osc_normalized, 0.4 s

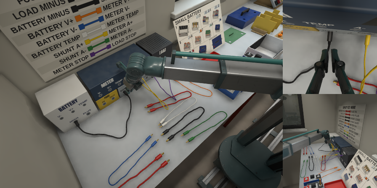R 569 -678 100, 6 -34 -94, -99 -13 -1, 6. Base. Camera 789 -235 700, -33 -51 -80, -79 61 -6

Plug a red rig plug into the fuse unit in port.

[-0.119, 0.245, 0.107, -0.012, -0.012, 0.499, 0.87, 0.000, 0.000, 0.000]
